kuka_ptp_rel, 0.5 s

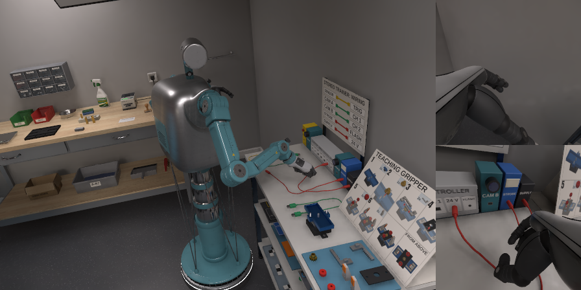R joints -16 42 1 118 11 -66 95, 392 -397 59, 33 31 -89, 48 -87 -13, 11, tips 17 28 106, 18 66 107, 6 44 74. L joints -28 51 35 134 57 -54 67, 398 361 263, 39 -60 -70, -84 -54 0, 96, tips 15 12 123, 21 -106 124, 4 -106 125. Torso joints 420. Base. Camera -475 -1414 933, 35 82 -45, 88 -45 -13

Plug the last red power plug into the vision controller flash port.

R: PTP_REL {A1 -11.27, A2 6.20, A3 0.49, A4 4.03, A5 5.43, A6 17.10, A7 -9.65}
R: GRIP(11.7)
